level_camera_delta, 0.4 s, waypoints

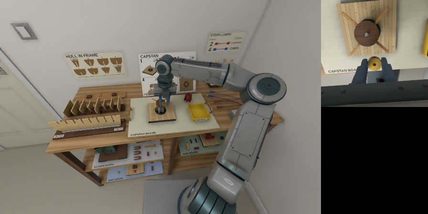R 21 467 495, 0 100 0, 99 0 13, 28. Camera 614, 0 71 71, 100 0 0

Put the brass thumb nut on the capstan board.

R521555439499500500496
